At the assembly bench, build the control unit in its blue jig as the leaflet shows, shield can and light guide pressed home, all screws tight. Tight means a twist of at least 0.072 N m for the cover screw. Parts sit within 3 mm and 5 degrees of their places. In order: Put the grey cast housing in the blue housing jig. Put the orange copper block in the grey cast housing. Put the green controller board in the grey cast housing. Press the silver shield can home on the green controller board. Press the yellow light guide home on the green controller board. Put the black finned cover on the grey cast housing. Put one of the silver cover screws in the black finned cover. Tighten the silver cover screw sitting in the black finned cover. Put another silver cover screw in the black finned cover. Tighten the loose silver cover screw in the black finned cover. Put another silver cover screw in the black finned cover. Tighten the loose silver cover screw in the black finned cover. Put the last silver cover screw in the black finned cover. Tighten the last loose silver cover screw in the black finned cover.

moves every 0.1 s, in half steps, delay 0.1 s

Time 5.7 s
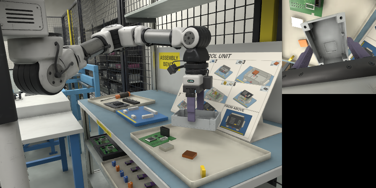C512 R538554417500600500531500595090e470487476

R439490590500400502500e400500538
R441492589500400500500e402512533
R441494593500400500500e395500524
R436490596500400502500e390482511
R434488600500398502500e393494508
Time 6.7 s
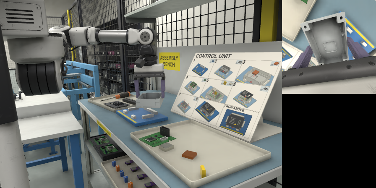C512 R506549467500600499400500502090e417485482

R454502578500416500500e446518493
R470516559500436500500e466512495
R482534536502466500500
R488548519502488500500
R495546508
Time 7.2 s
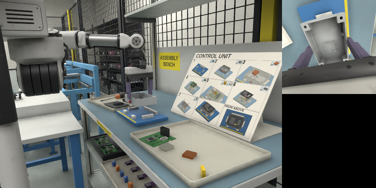C512 R498555481500600500411500455090e408490481

R498534504
R500516500
R500506500
R502500500
hold
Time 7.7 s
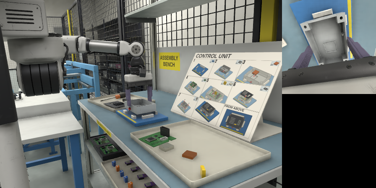C512 R498560482500600500411500455090e408492482

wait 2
R498500502
R498504502
R498506502500502500500
R500506502
R500508502
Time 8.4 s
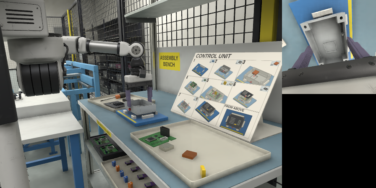C512 R498561482500600500410500456090e408493482

R500508502
R500508500
R500498500
hold
hold
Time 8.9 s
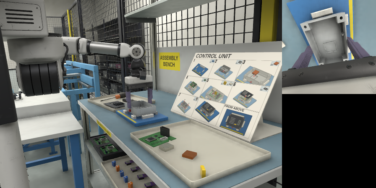C512 R498562482500600500410500456090e408493482

hold
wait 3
R498500498
hold
R498502498500498500500
R500502500
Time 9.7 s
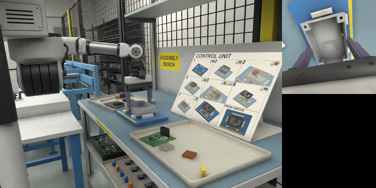C512 R498562482500600500410500456090e408493482

R500506500
R500498500
hold
hold
hold
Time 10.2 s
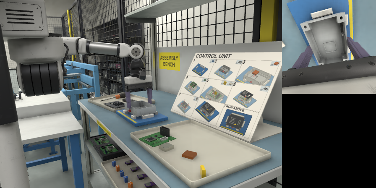C512 R498562482500600500410500456090e408493482

hold
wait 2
R502502500
R504502500500502500500
hold
R500498500500500500500
